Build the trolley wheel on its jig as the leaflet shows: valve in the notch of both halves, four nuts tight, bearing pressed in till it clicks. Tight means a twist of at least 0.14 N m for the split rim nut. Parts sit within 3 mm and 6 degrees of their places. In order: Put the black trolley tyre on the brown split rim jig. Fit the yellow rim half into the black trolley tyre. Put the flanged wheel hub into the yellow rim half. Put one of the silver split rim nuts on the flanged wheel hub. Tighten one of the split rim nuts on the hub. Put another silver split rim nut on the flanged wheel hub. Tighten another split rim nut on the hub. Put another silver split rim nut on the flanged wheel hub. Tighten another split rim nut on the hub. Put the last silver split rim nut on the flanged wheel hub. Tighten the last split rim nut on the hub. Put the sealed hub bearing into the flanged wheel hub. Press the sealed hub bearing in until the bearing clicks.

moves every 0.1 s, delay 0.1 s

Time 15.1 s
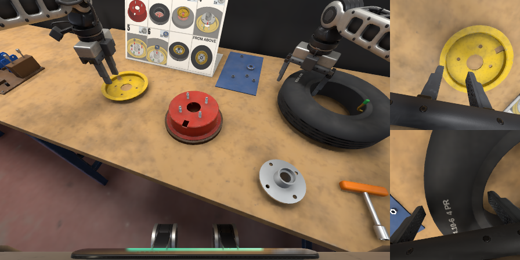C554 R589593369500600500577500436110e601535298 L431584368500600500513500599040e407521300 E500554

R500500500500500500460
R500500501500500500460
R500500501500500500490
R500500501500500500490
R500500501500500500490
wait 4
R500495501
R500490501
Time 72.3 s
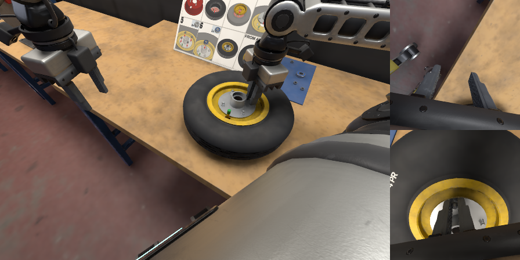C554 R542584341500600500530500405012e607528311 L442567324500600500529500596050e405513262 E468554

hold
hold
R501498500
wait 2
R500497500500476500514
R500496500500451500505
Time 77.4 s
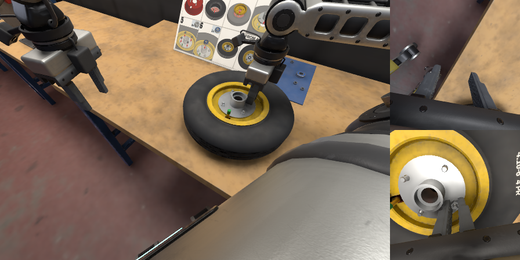C554 R542584341500600500563500578012e607527311 L442567324500600500529500596050e405513262 E468554

R501499499500557500500
R501499499500557500500
R501499499500557500500
R500499499500557500500
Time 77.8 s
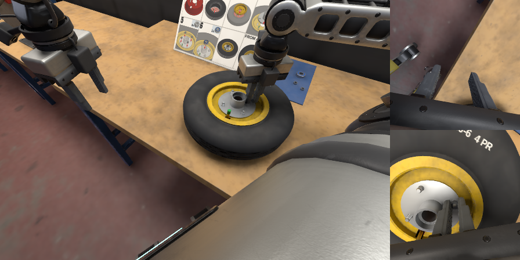C554 R542584341500600500600500494012e608527311 L442567324500600500529500596050e405513262 E468554

R500499499500557500500
R500499499500557500500
R500499500500554500500
R500499500500535500500
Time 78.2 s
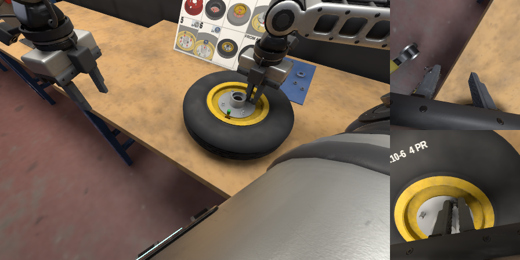C554 R542584341500600500571500430012e607528311 L442567324500600500529500596050e405513262 E468554

R500499500500514500500
hold
hold
R500499500500501500515
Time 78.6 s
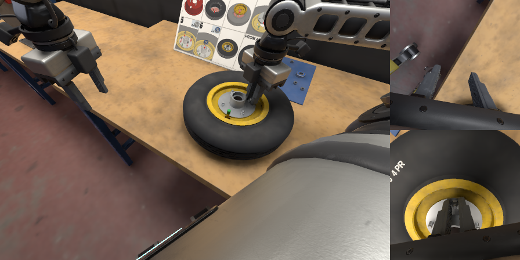C554 R542584341500600500547500412013e607528311 L442567324500600500529500596050e405513262 E468554

R500499500500501500504
R500498500
R500489500
R502478502500499500500
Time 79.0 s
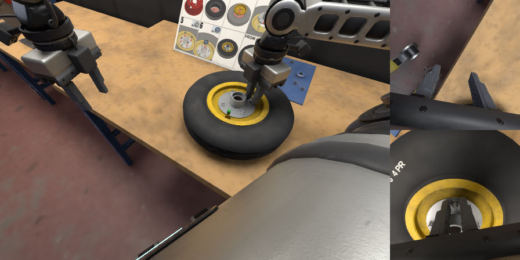C554 R542583341501600500546500411017e607528311 L442567324500600500529500596050e405513262 E468554

R511473513500493500500
R521474526500485500500
R530485538500477500500
R536498545500472500500
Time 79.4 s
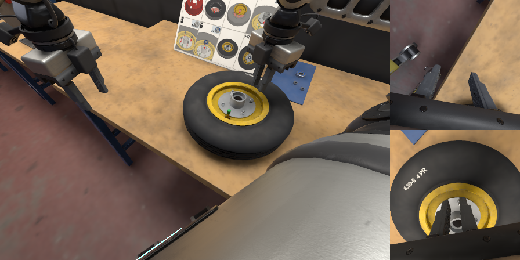C554 R548572349500600500559500419017e608524310 L442567324500600500529500596050e405513262 E468554

R539506548500469500500
R540508548500467500500
R541508548500466499500e492524512
R541509547501466499500e488526515
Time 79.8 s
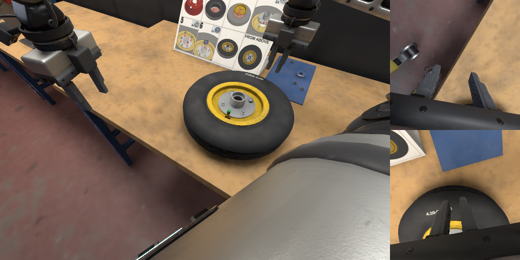C554 R564574369499600500589501454017e606530312 L442567324500600500529500596050e405513262 E468554

R544512542501467499500e487520515
R547514535500468499500
R550517521500471499500
R548521506501475499500
